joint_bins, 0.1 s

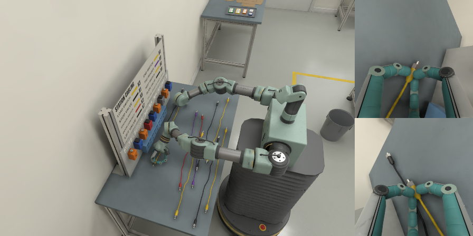R joints 87 16 -114 48 94 -100 -36, 692 -337 10, 20 -65 -74, -21 71 -68, 9, tips 0 -7 129, 12 6 133, -16 6 133. L joints 87 5 -116 48 99 -106 -28, 686 220 11, 24 64 -73, 26 68 68, 10, tips 0 7 130, 14 -7 133, -15 -7 132. Torso joints 281. Base. Camera 265 911 1299, 23 -62 -75, -95 -31 -3

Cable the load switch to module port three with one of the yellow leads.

133 132 128 139 132 122 135 0 128 128 128 128 128 128 128 128 128 130 129 128 132 130 125 131 0 128 128 128 128 128 128 128 128 128 128 128 128 128
